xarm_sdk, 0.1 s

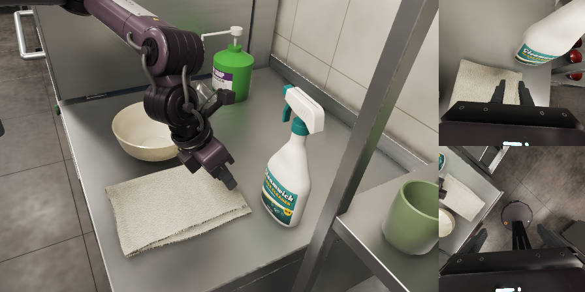R 303 56 360, 0 0 -100, 0 -100 0, 110. L 459 405 81, 41 26 -88, 74 -65 15, 28. Camera 566 -62 547, -20 75 -63, 95 30 6
right.set_servo_cartesian([303.5, 55.9, 359.7, 179.8, 0.1, 0.1])
right.set_gripper_position(850)
left.set_servo_cartesian([458.8, 404.7, 81.2, 170.2, -27.3, 53.2])
left.set_gripper_position(215)

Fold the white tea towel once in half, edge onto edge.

right.set_servo_cartesian([303.2, 54.9, 359.8, 179.8, 0.1, 0.1])
left.set_servo_cartesian([474.5, 403.3, 61.2, 172.4, -28.1, 52.5])
